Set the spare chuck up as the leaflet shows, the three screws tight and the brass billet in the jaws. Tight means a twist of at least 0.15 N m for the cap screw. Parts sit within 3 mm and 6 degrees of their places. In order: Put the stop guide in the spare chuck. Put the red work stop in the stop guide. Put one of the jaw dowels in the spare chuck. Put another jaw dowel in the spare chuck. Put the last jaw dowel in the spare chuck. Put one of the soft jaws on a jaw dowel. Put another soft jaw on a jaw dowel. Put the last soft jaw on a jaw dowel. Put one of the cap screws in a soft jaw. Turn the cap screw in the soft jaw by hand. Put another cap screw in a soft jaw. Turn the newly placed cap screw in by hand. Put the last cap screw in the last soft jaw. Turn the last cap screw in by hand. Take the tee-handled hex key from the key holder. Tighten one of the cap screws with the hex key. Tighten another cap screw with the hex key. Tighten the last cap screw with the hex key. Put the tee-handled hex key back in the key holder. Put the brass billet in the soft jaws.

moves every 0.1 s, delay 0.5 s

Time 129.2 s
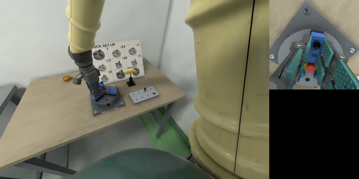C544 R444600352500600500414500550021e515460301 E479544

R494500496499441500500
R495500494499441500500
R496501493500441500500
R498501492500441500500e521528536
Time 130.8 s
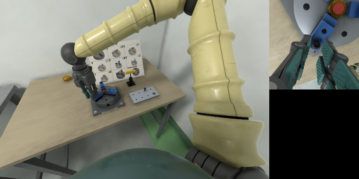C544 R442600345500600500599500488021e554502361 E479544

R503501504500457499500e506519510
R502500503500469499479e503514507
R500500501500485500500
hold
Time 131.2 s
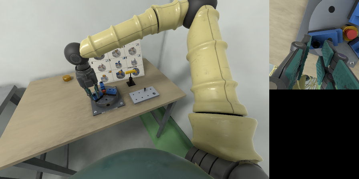C544 R445600346500600500577500563021e559513368 E479544

hold
R499501499500513500500
R498501497500533500500
R496501496500547500500e493480490
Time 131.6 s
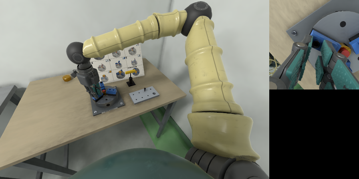C544 R446600348500600500540500591011e561519371 E479544

R495501496500552499500e490478488
R494501497500553500500e489476486
R494501498500553500500e488475485
R494501499500554500500e487474484
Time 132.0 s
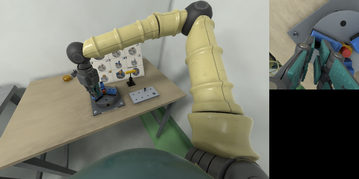C544 R445600347500600500560500580011e560516370 E479544

R493501501500555500500e486473482
R494501502500556500500e485473480
R494501504501557500500e484472478
R495501505501557499500e484472476
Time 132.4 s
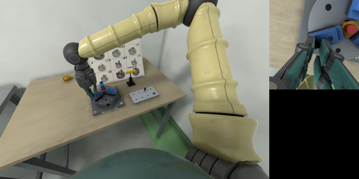C544 R443600345500600500599500515011e556506364 E479544

R496501506500557499500e483472474
R497501507501559500500e482470471
R499501507501559500500e481469468
R500501507501559499500e480470466
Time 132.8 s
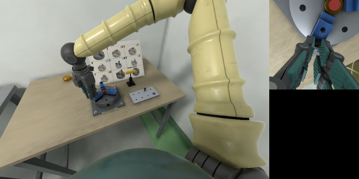C544 R440600346500600500577500436011e550494356 E479544

R502501507501559499500e478471463
R504501506501559499500e477472461
R505501505501560499500e475473458
R506501504501559499500e473475457
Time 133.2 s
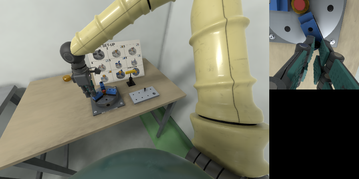C544 R438600349500600499499499400011e542482344 E479544

R507501503501559499500e471477455
R507501501501559499500e469480454
R507501500501559498500e467483452
R507501498501559498500e465487451
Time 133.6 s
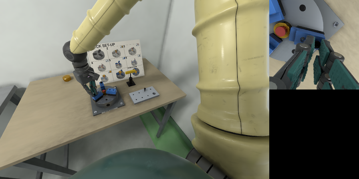C544 R440600352500600499421499438011e533471329 E479544

R506501497501554499500
R504501496501546499500
R502501497500531499500
R501501499500514499500
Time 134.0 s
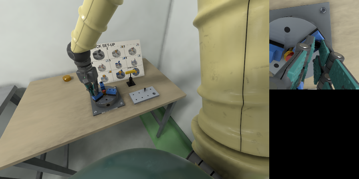C544 R443600353499600499403500523011e522462310 E479544

hold
hold
R500501500500500500514
R500501500500500500510
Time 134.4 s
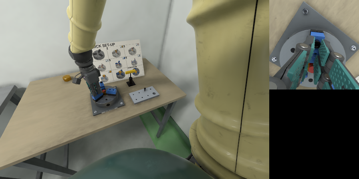C544 R445600351500600500439500579011e511459295 E479544

R500501500
hold
R499499500501495499500
R497500502500474499500
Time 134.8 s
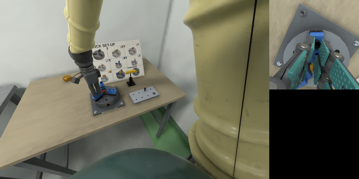C544 R445600351500600500442500582013e510459293 E479544

R495500504500452500500e529505540
R495501505500443501500e535509548
R494500503500441500500e533512547
R492500499500441500500
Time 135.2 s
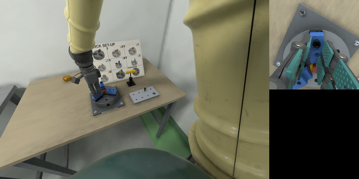C544 R445600351500600500440500580021e510459293 E479544

R492500498500441500500
R493500498499441500500
R494500496499441500500e526524544
R495500494500441500500e525526542
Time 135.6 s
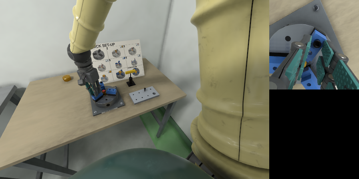C544 R442600353500600500401500513021e522463312 E479544

R496500493500441500500e522527538
R497500493500441500500e520528535
R499500493500441500500e519528533
R501500493499441500500e518529531
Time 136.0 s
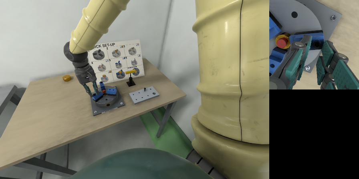C544 R439600352500600500428500430021e534472330 E479544

R503501493499441500500e517529529
R504501493500442500500e517530527
R505500494500443500500e516529524
R505500496500444500500e514528522
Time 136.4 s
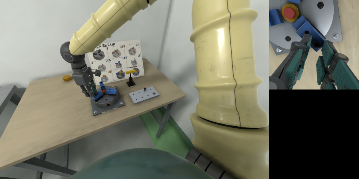C544 R438600349500600501510500401021e543484346 E479544

R506500498499446500500e514527520
R507501499499446500500e513526518
R507501500500446500500e512526517
R506500502500447500500e511526516
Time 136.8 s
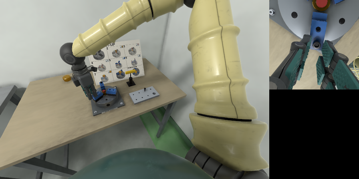C544 R440600346500600500583500444021e550496357 E479544

R505500503500448500500e510525514
R505501504500450500500e509523512
R504501503500455500500e507520510
R502500503500465500479e504516507
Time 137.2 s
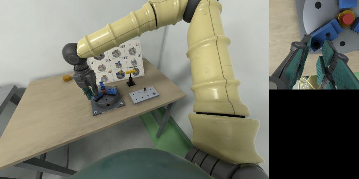C544 R443600346500600500597500523021e556508365 E479544

R500500502500481500500
R500499500500494499500
hold
R500500500500507500500
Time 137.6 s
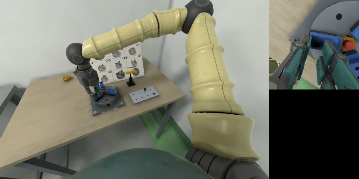C544 R445601347500600500556500583021e560518371 E479544

R499500498500526500500
R497500496500544500500e493481491
R495500496501552499500e491478489
R494501497501553500500e489476487
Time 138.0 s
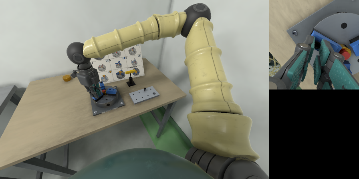C544 R446600348501600500541500591011e561520372 E479544

R494501498500554500500e489475485
R493501499500554500500e488475484
R493501500500555500500e487474483
R493501502501555500500e487473481
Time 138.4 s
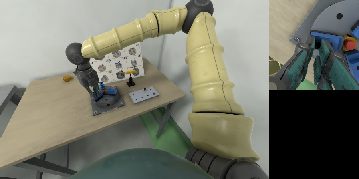C544 R444600346500600500582500557011e558513368 E479544

R494501503501556500500e486472479
R494501504501557500500e485472477
R495501506500558500500e484471475
R496501507500558500500e483471473
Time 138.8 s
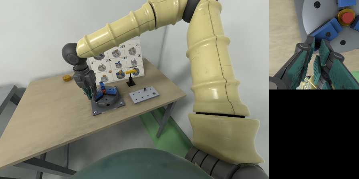C544 R441600345500600499598500478011e553502362 E479544

R498501507501558500500e482470471
R499501507501558499500e481471468
R501501508501559499500e480471465
R502501507501559499500e478472463
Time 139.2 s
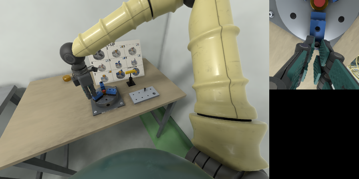C544 R439600347500600499547499412011e547490352 E479544

R504501506502559499500e477472461
R505501505501558499500
R506501504501558499500
R507501502501559499500
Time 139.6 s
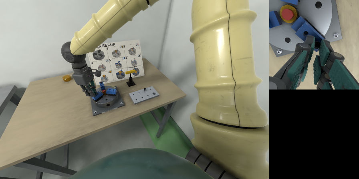C544 R439600350500600499461499408011e539478339 E479544

R507501500502558499500e469481453
R507501499501558498500e468485453
R507501497501558499500e465488452
R506501496501559499500e463491451
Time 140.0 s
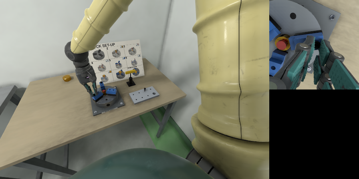C544 R441601353499600498404499472011e530468323 E479544

R504501495501554498500e469495461
R503501496500543498500e482498477
R502501497500529499500e493499490
R501501499500514500500
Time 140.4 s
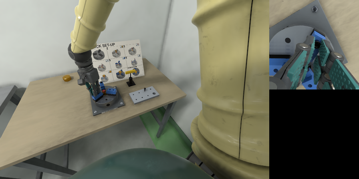C544 R444600352499600499418500557011e518460303 E479544

hold
hold
R500501501500499499514
R500501501500499499510
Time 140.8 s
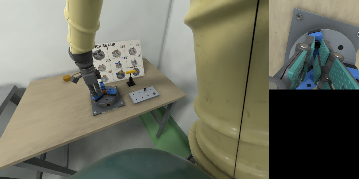C544 R446601350500600500470500595011e510459293 E479544

R500501500
hold
R500499499
R503492501
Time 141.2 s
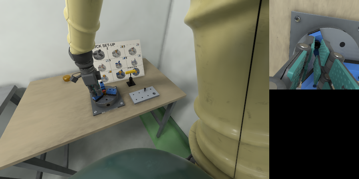C544 R446600350500600500474500596013e509459292 E479544

R508485503500498500500
R522484509500490500500
R537489516500481500505e544494518
R546494522500473500500e555496528
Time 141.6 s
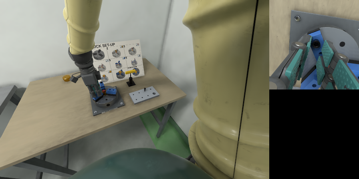C544 R446601350500600500473500596021e509459292 E479544

R549497523500468500500
R549499522500467500500
R549499522500467499500e561507528
R550500522500466499500
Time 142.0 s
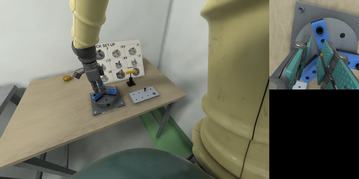C544 R455595354500600500459500591025e521456295 E479544

R551501523500466499500
R550502523500466499500e564518521
R549503523500466499500e565522520
R549508523500467499500e561524519
